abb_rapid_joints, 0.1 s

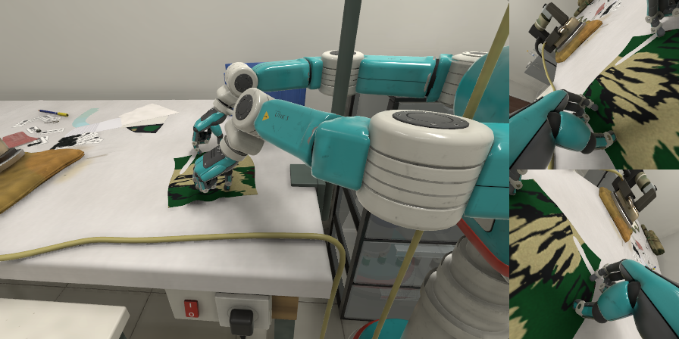R joints 102 25 -93 43 91 -52 7, 550 -146 794, 0 6 -100, 98 22 1, 19, tips 10 10 82, 10 50 82, 4 29 49, -6 26 44, -14 25 39. L joints 104 9 -97 64 62 -64 79, 509 -10 794, 4 -19 -98, -98 -19 -1, 22, tips 10 -9 82, 10 -52 83, 4 -29 49, -6 -26 43, -14 -26 39. Torso joints 183. Camera 398 357 1058, 9 -85 -52, -100 -9 -3
T_ROB_R: MoveAbsJ [102.0,24.7,-92.7,42.8,91.3,-51.6,6.6], vmax, fine, tool0;
T_ROB_R: g_MoveTo 19.1;
T_ROB_R: Set_thumb [10.1,10.5,82.2];
T_ROB_R: Set_index [10.2,50.2,82.4];
T_ROB_R: Set_middle [4.1,28.8,49.0];
T_ROB_R: Set_ring [-6.4,26.3,43.5];
T_ROB_R: Set_little [-14.2,25.4,39.4];
T_ROB_L: MoveAbsJ [103.9,9.2,-96.5,64.4,61.9,-63.6,78.8], vmax, fine, tool0;
T_ROB_L: g_MoveTo 21.6;
T_ROB_L: Set_thumb [9.9,-9.1,82.4];
T_ROB_L: Set_index [10.0,-52.5,82.9];
T_ROB_L: Set_middle [3.8,-28.8,48.8];
T_ROB_L: Set_ring [-6.5,-26.4,43.1];
T_ROB_L: Set_little [-14.4,-26.1,39.0];
Set_torso [182.6];

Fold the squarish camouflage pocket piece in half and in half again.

T_ROB_R: MoveAbsJ [101.7,24.2,-92.5,41.8,91.5,-51.5,6.0], vmax, fine, tool0;
T_ROB_R: g_MoveTo 21.1;
T_ROB_R: Set_thumb [10.2,9.0,82.5];
T_ROB_R: Set_index [9.9,52.7,82.6];
T_ROB_R: Set_middle [4.2,29.0,49.3];
T_ROB_R: Set_ring [-6.4,26.4,43.4];
T_ROB_R: Set_little [-14.1,25.4,39.4];
T_ROB_L: MoveAbsJ [103.7,9.3,-96.6,64.4,61.7,-63.5,78.9], vmax, fine, tool0;
T_ROB_L: g_MoveTo 22.3;
T_ROB_L: Set_thumb [10.0,-8.4,82.4];
T_ROB_L: Set_index [9.9,-52.9,83.0];
T_ROB_L: Set_ring [-6.5,-26.4,43.5];
T_ROB_L: Set_little [-14.3,-25.7,39.6];
